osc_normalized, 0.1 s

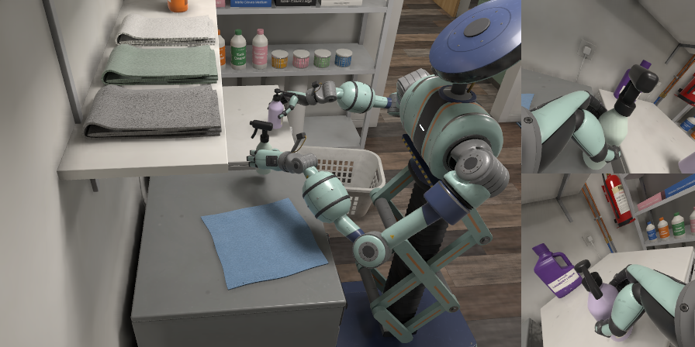R 480 -476 105, 76 39 -52, 46 -89 1, 52, tips 15 13 124, 21 79 126, 3 81 125, -13 79 121. L 560 -180 120, -2 -86 -51, -100 1 1, 48, tips 15 -15 125, 20 -77 125, 3 -78 126, -13 -76 121. Camera 721 1072 1036, -9 -78 -62, -99 10 2

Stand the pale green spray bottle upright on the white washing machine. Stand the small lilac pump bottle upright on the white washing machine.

[0.000, 0.000, 0.000, 0.000, 0.000, 0.000, 0.23, 0.000, 0.000, 0.000, 0.000, 0.000, 0.000, 0.000, 0.000, 0.000, 0.000, 0.000, 0.000, -0.007, -0.154, -0.003, 0.001, -0.004, -0.053, 0.31, 0.000, 0.000, 0.000, 0.000, 0.000, 0.000, 0.000, 0.000, 0.000, 0.000, 0.000, 0.000]
